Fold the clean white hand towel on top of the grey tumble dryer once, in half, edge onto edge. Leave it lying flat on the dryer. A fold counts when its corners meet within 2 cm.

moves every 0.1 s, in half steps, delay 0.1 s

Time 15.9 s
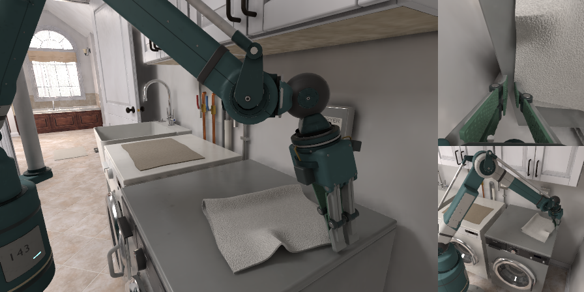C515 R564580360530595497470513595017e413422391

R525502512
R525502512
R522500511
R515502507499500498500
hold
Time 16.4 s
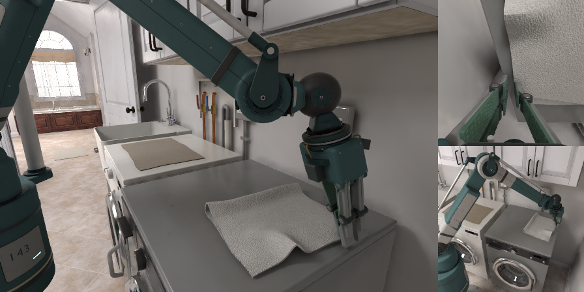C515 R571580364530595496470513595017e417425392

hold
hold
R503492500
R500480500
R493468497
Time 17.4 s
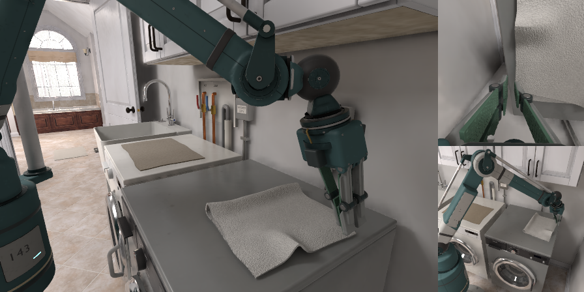C515 R568571363531595497456517588021e411420392

R468488488482424503540
R465486488480418502524
R464488486480416502500
R463492489480416502500
R463494489480414502500
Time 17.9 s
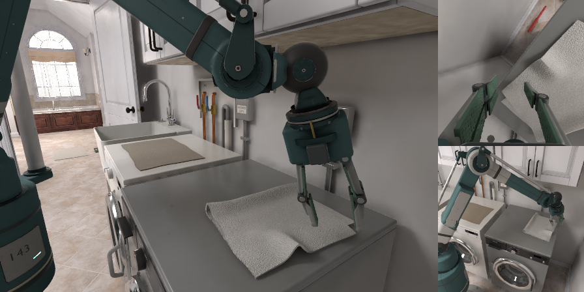C515 R559568360530595503409527531078e404416390

R463494489480414502500
R464496486481414504500
R462498487480412507500
R463502489480412507500
R463504489482414505500
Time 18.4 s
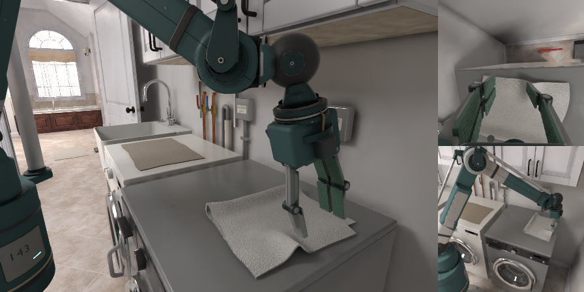C515 R548566356524597507418524448080e399413388

R462504487483412507500
R462506487484410509500
R462510487486408512500
R462512487489410512500
R465512488491418511500
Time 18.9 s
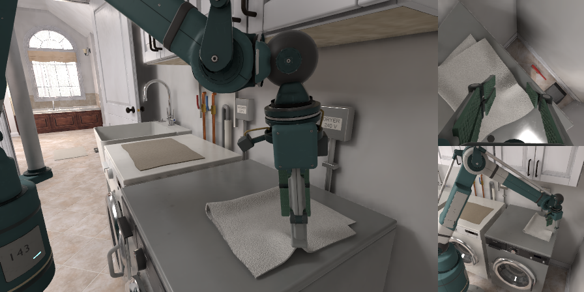C515 R538568353512599507487509401080e399413387

R469510490494428512500
R475512493495438513500
R481510494497454509500
R491506497499476506500
hold
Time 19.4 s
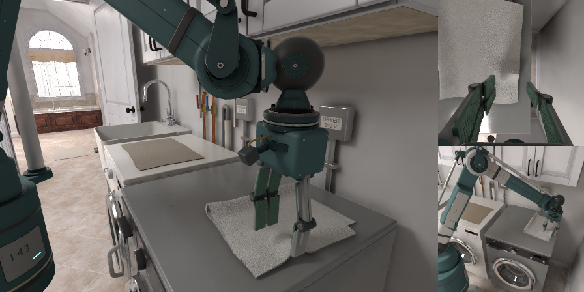C515 R530571351499600505549505413080e401414386

hold
hold
R500514497501500502478
R499526496
R499534496504500502500
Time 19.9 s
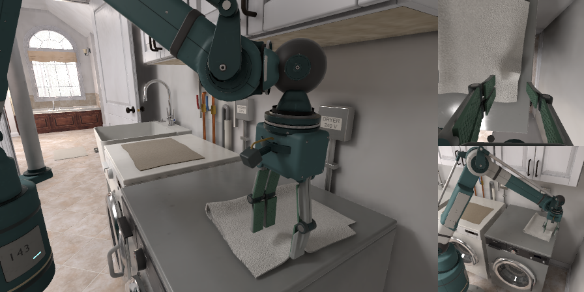C515 R529572350497600505552506414080e402415386

R497532500
R499528498
R498518501
R500510500
hold
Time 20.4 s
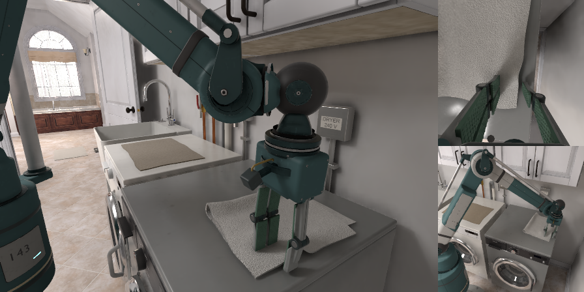C515 R529580350496600507551508415058e406419384

hold
R498504504505500504488
R497504507510500508481
R497502507509500506500
R496502505507500503500
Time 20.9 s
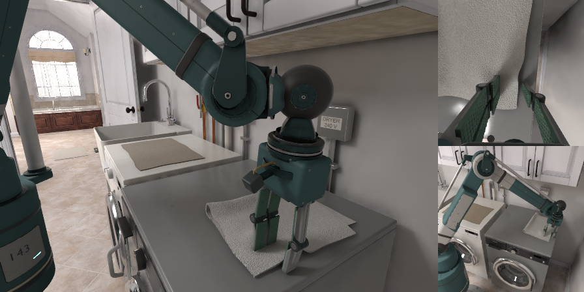C515 R529581350493599511551513415056e408420383

R497502502
R498502501499502498497
R498498504485502493500
R496496505472500485500
R496494508467498481500
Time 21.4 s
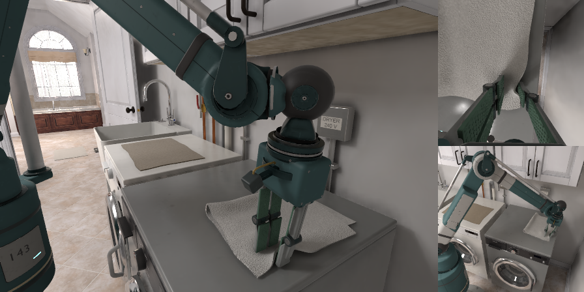C515 R528580352494599510551512415037e407419384

R496496508468500478500
R494498509466500480500
R494498509466500480497
R495500511466500480500
R494500509466500480497
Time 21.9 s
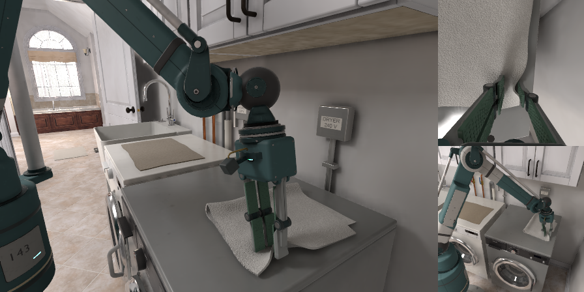C515 R527579354512597480550477417036e397411394

R495502511467500481497
R497504509470500482495
R497506507475500486500
R498506504482500488495
R498508504490500492500
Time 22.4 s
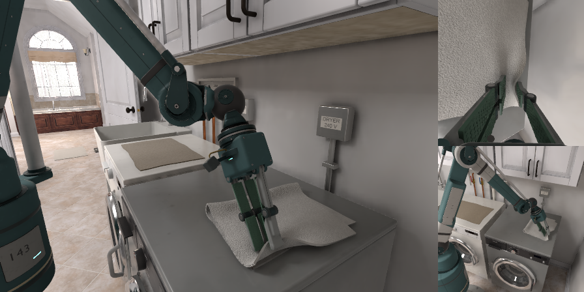C515 R525578356527585455544447427029e393408403

R500508503495500496492
R500508503
R498506504500500500493
R496506505
R496504505
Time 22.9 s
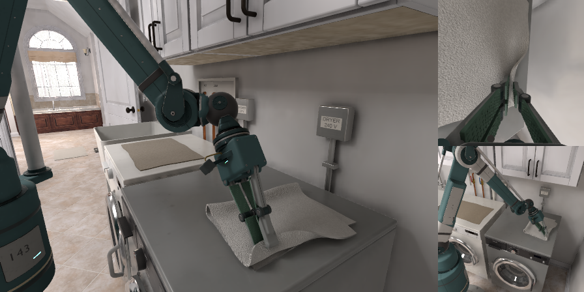C515 R524579358530582451542442430007e394408404

R496500505501500502495
R496500505
hold
R500500503
R498494504
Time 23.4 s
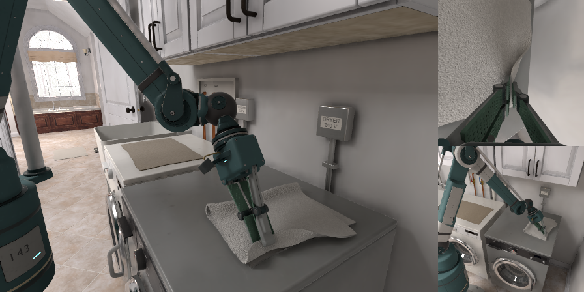C515 R524579359530582451542443430004e394408405

R496486508
R494482509
R495484511
hold
R498498501
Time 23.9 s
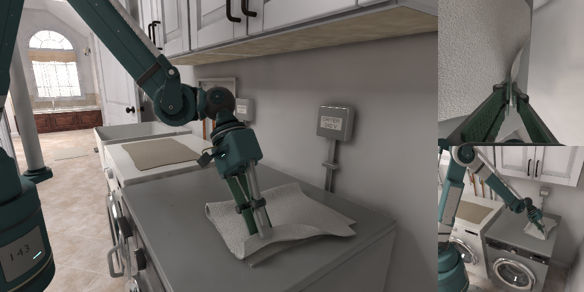C515 R522576361529582451543443430004e390406405

hold
hold
hold
hold
R503500515511506492500
R504498534522512487500
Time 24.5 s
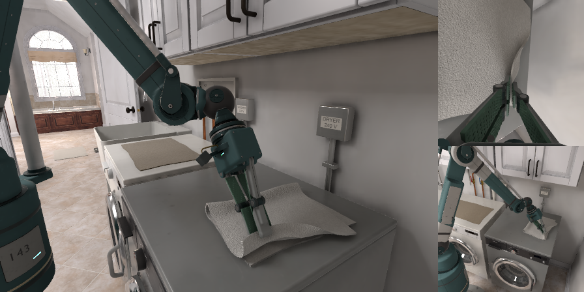C515 R522576361529582451542443430004e390406406

R502496552519510489500
R500490566510506490500
R495476577501502492500
R492460583495502493500
R489456586494502495500
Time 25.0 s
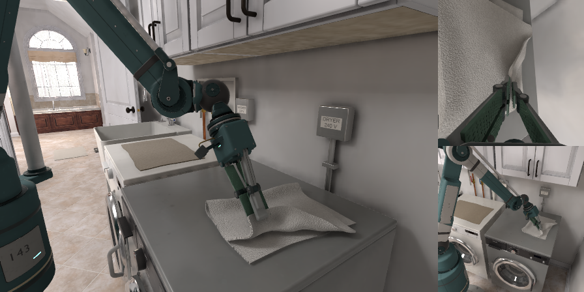C515 R522572376534584458531447421004e384403409

R486456585494500495500
R484458585498498494500
R482460586504500492500
R482464586506500491500
R479468588506498491500
